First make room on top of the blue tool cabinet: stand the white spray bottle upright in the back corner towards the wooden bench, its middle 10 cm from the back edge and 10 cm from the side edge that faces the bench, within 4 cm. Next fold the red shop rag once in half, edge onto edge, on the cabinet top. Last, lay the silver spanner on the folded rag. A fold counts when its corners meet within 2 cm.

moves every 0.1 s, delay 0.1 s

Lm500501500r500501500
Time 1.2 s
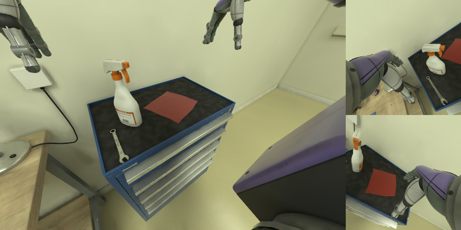C540 R536515356500600500443500582096t515488623i521606624m504606625r487607622e600506297 L437514308500600500557500418096t515512623i521394624m504394625r487393622e406490231

L502500502500501502500t500494501i500506501m500506500r500506500
L505501505499504505500t500489501i500511501m500512500r500512500
L508501508499506509500t500489501i500512501m500512500r500512500
L510501511499508511500t500488500i500512500m500512500r500512500
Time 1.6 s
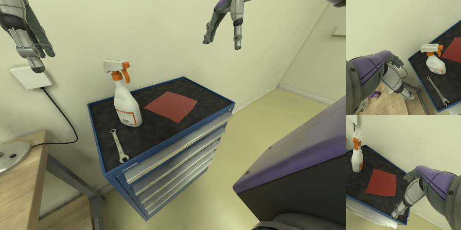C540 R536515356500600500443500582096t515488623i521606624m504606625r487607622e600506297 L438514310493600499553503415083t515502624i521405626m504404625r488404622e409489234

L513502512499509513500t500497500i500501500m500501500r500506500
L513502513499510514500t500487501i500506501m500503500r500506500
L513502513499510514500t500497500i500502500m500503500r500502500
L513503513499509514500t500496500m500505500r500504500
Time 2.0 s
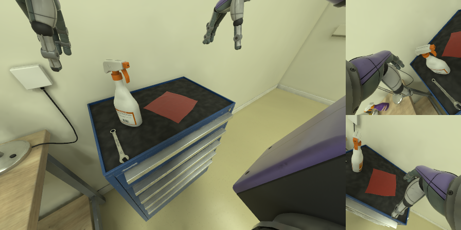C540 R536515356500600500443500582096t515488623i521606624m504606625r487607622e600506297 L443515316472596500539511408066t515492625i521412626m504410625r488412622e415487239

L513503513499509514500t500500499i500501499m500505500
L512503512498510514500t500499500m500501500r500502500
L512502512498510514500t501482499i500509500m500505500
L513502513499510514500t499500500i500502500m500501500
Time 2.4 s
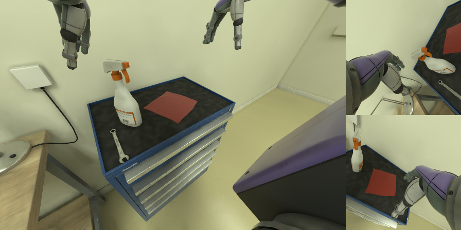C540 R536515356500600500443500582096t515488623i521606624m504606625r487607622e600506297 L448516321453588503522515404060t515489625i521414625m504414625r488414622e422485244

L513503513499510514500t500503500
L512503512499510514500t499509500
L512503512499510513500
L512503511499509513500
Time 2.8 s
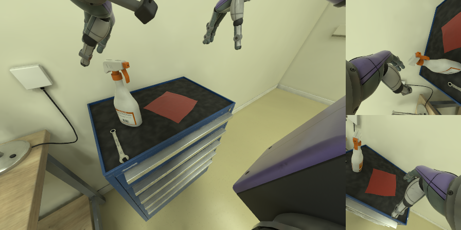C540 R536515356500600500443500582096t515488623i521606624m504606625r487607622e600506297 L452516327437578509506516401061t515491625i521415625m504415625r488414622e426484247

L512504512499509514500
L512504512499510514500
L512503512498510514500
L512503511498510514500
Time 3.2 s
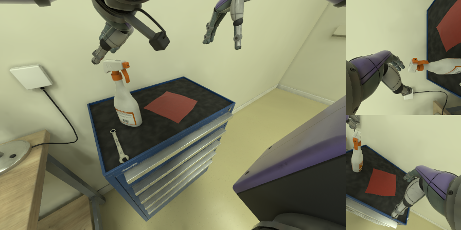C540 R536515356500600500443500582096t515488623i521606624m504606625r487607622e600506297 L457517333423561518486512402062t515492624i521415625m504415625r488414622e434484252

L511503512499510514500e506508510
L511503512499510513500e502513512
L511504512499510513500e502514512
L510504511499509513500e502513511
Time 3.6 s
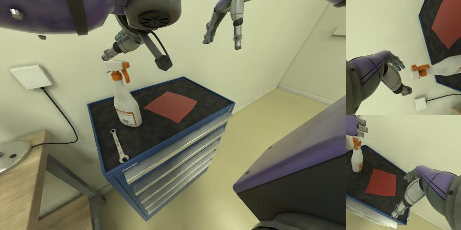C540 R536515356500600500443500582096t515488623i521606624m504606625r487607622e600506297 L462518339416545530470506405062t515492624i521415625m504415625r488414622e436488256

L508504509499507511500e502512509
L505502506499505507500e500509506
L503501503500503504500e499506504
L502500501500502502500
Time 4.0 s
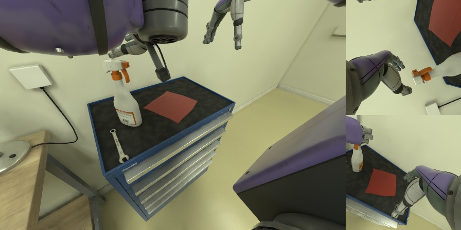C540 R536515356500600500443500582096t515488623i521606624m504606625r487607622e600506297 L465519342413535536462500408062t515492624i521415625m504415625r488414622e437492259

hold
L500500500
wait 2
L491506504t500496500i500504500m500503500r500503500
L483514507t500495500i500505500m500505500r500505500
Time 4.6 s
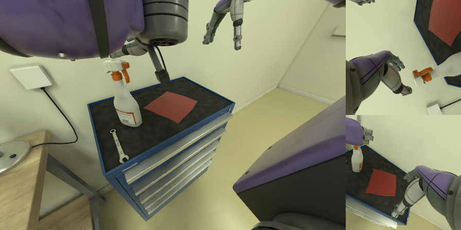C540 R536516356500600500443500582096t515488623i521606624m504606625r487607622e600506297 L464519342414534537461500408062t515492624i521415625m504415625r488414622e435493260

L477519510500499500500t500495500i500505500m500505500r500505500
L475520511t500496500i500505500m500505500r500505500
L478517510t500496500i500505500m500505500r500505500
L483513507t500496500i500505500m500505500r500505500
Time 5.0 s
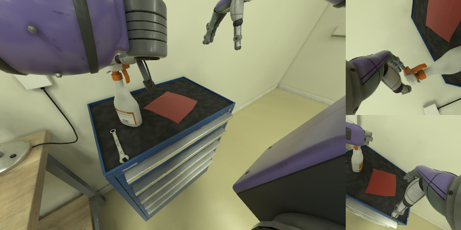C540 R536516356500600500443500582096t515488623i521606624m504606625r487607622e600506297 L456526346413534536462500408052t515487624i521421625m504420625r488419622e431496260

L492507503t500496500m500504500r500504500
Lm500501500
L500500500t501487498i500508499m500504499
Lt500497500i500503500m500503500r500503500
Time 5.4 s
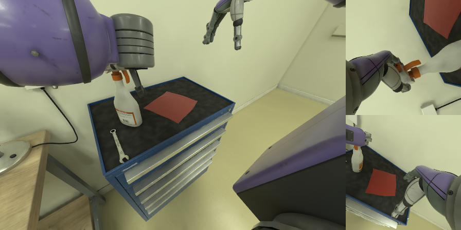C540 R536515356500600500443500582096t515488623i521606624m504606625r487607622e600506297 L451530348413534536462500408042t515482624i521425625m504425625r488425622e429499260

Lt500496500i500504500m500505500r500505500
Lt499499501i500503501m500504501r500505500
Lt500497500i500504500m500505500r500505500
Lt500496500i500505500m500505500r500505500
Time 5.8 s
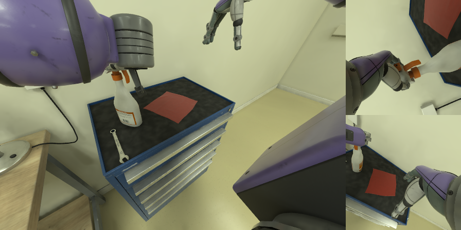C540 R536516356500600500443500582096t515488623i521606624m504606625r487607622e600506297 L451530348413534536462500408031t515476624i521430625m504430625r488429622e429499259

Lt500496500i500506500m500506500r500505500
Lt500496500m500505500r500505500
Lt500501500i500505500m500505500r500505500
Li500501500m500506500r500505500
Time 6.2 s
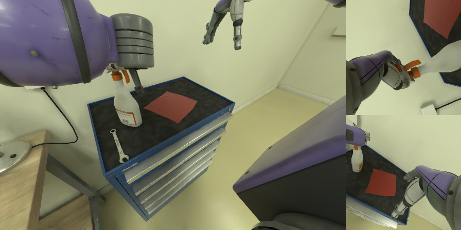C540 R536515356500600500443500582096t515488623i521606624m504606625r487607622e600506297 L451530348413534536462500408022t515473625i521436626m504436626r488435622e429499260

Lt501484496i500509497m500504498r500506500
Lt503467488i499516493m500506496
Lt505457479i499523490m500510494
L500498500t505460481
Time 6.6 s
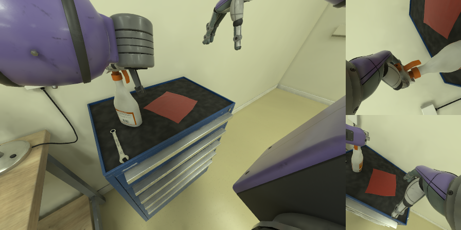C540 R536515356500600500443500582096t515488623i521606624m504606625r487607622e600506297 L451530348413534536462500408019t515471624i521438625m504437625r488442622e429499260

L500493500i499525489m501513494r500501500
L500487500
L500483500
L501485499
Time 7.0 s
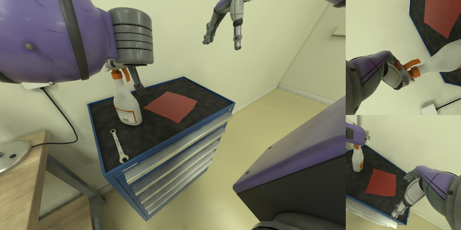C540 R536516356500600500443500582096t515488623i521606624m504606625r487607622e600506297 L451528348413534536462499408018t516470624i516437625m504437625r488443622e429498259

L501489499
Lt500462482i504526489m500512495
hold
hold
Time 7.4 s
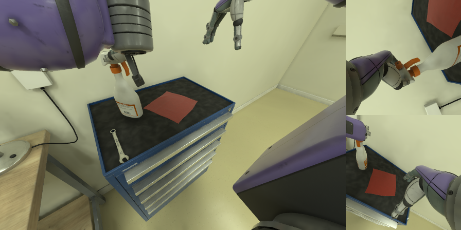C540 R536515356500600500443500582096t515488623i521606624m504606625r487607622e600506297 L451524348413534536462499408017t519470624i522437626m504438625r488443622e429496258

L494499503500504500500t497462481i495524490m501512495
L487499508499509501500e485500491
L480499512498513501500t500463482m502514494e481497486
L476499515498515501500i502527488m502514493e480494482
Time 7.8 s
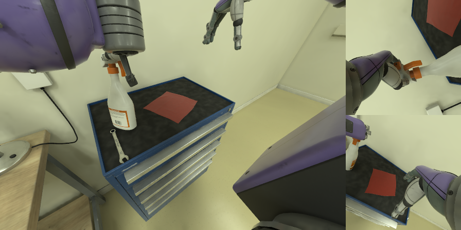C540 R536515356500600500443500582096t515488623i521606624m504606625r487607622e600506297 L449524350415534541456499410017t516469624i518436626m503437626r488443622e426496256

L474498516498516501500e481495482
L475498516498517501500t494464482i503528488m502512495e488489482
L475498516497517501500e500478483
L475498515497517501500t490464482m501510496e513472487
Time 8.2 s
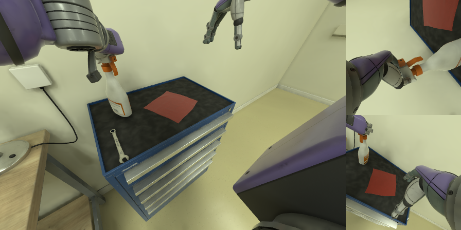C540 R536515356500600500443500582096t515488623i521606624m504606625r487607622e600506297 L438524358427534559436495423016t523468624i519436626m504439624r488443622e419493248

L473498516498517500500e522472493
L474498515498516500500e527480502
L477494514498514501500t492464482i498527488m501513494e526489508
L482496511499512501500e511502510
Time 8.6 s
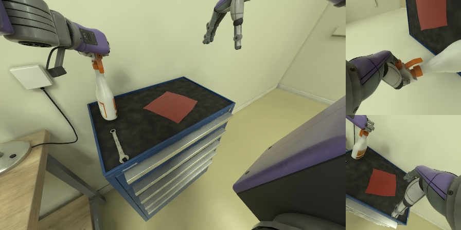C540 R536515356500600500443500582096t515488623i521606624m504606625r487607622e600506297 L427524366443536574419492442016t520468624i521436626m504438625r488443622e426483246

L485498509498510501500e498511510
L481501510498511501500e492520515
L478505513497513502500e492530519
L483509511498510502500e491530518
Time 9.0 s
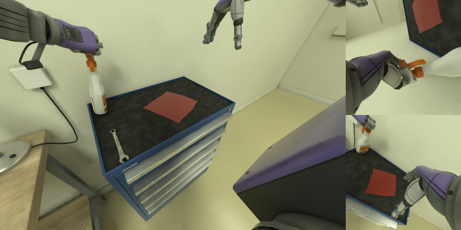C540 R536515356500600500443500582096t515488623i521606624m504606625r487607622e600506297 L418524372460537583409490460017t518468624i525437626m505437626r488443622e426492253

L492514505499505501500t497468486i495524490m500512494e492520508
L497509501t496485495i497511497m500506498e494510503
Lt501500500i501500500m501500500
Lt502501500i501499500m501499500r500499500
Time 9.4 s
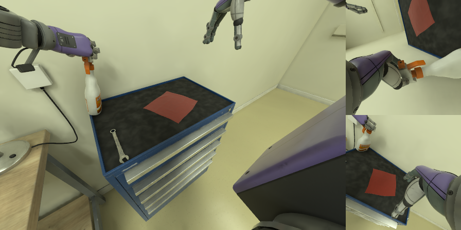C540 R536515356500600500443500582096t515488623i521606624m504606625r487607622e600506297 L415528375465538586406488467017t516469624i523436626m504437626r488443622e423497255

L499504500t502502500i502499500m500498500r500498500
Lt501502500i501498500m500498500r500497500
Lt501503500i501497500m500496500r500495500
Lt499508500i499492499m500490500r500487500
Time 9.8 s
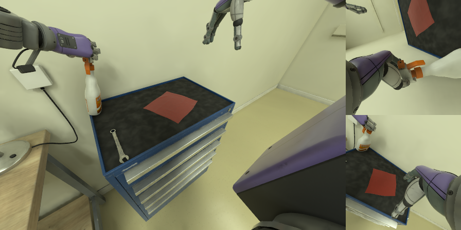C540 R536515356500600500443500582096t515488623i521606624m504606625r487607622e600506298 L415529375465538586406488467023t518471624i525433627m504435626r488441622e423498255

Lt498512500i497489499m500485499r500483500
Li498490499m500484499r500486500
Lt498506500i497494499m500488499r500492500
L500500500i498499500m500497500
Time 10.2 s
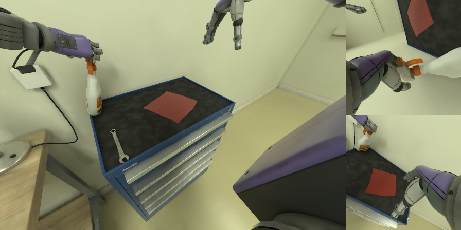C540 R536515356500600500443500582096t515488623i521606624m504606625r487607622e600506297 L415529374465538586406488467045t517482624i523423626m504421625r488425622e423498255

Li498502500m500504500
Lm500506501
Lm500505501
hold
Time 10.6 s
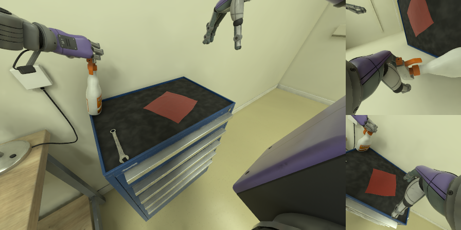C540 R536515356500600500443500582096t515488623i521606624m504606625r487607622e600506297 L415529374465538586406488467048t515484624i521422625m504420625r488423622e423498255

hold
R491507503500496500500t500501500i500499500m500499500r500499500 L503494493
R481515506500492500500t500506501i500494501m500493500r500493500 L507487485
R472522509500490500500t500511501i500493501m500488500r500488500 L508481478
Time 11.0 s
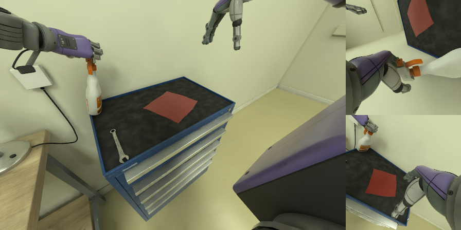C540 R533518357500600500439500579096t515489623i521605625m504606625r487606622e599505298 L416528372465538586406488467047t515484624i521422625m504422626r488423622e422493252

R466528511500487501500t500508501i500493501m500489500r500489500 L509479475
R464532512500486501500t500506500i500494500m500495500r500495500 L508482479
R463535513501486501500t500503500i500495500m500498500r500498500 L507487485
R463536513501487501500t500508501i500497501m500498500 L503494493
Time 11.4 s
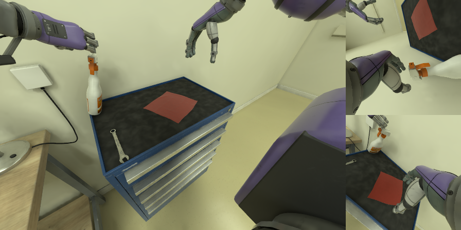C540 R520528361500600500427500568082t515498624i521596626m504594625r488594622e594503302 L419520364465538586406488467047t515484624i521422625m504422626r488423622e421485244

R464536513500488501500t500501500i500499500m500499500 L501498498
R466536512500488501500
R467538511501489501500
R468540511501490501500
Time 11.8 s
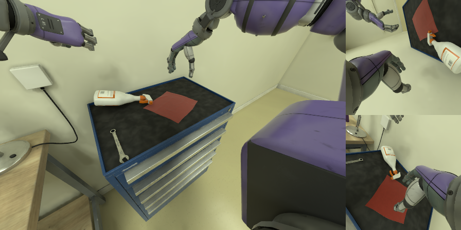C540 R503546367500600500414500551077t515501624i521593626m504593625r488594622e581500312 L420518362465538585406488467047t515484624i521422625m504422626r488423622e421483242

R469539511501490501500
R468541511500491501500
R470542511500492501500
R472541510501492501500
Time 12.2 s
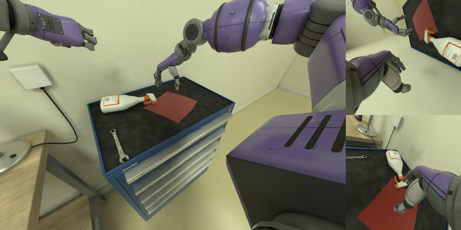C540 R490561371500600500408500539078t515501624i521593625m504593625r488594622e572503319 L420518362465538585406488467047t515484624i521422625m504422626r488423622e421483242

R474538509501493501500
R480529507501495501500
R487519505500497501500
R493509502
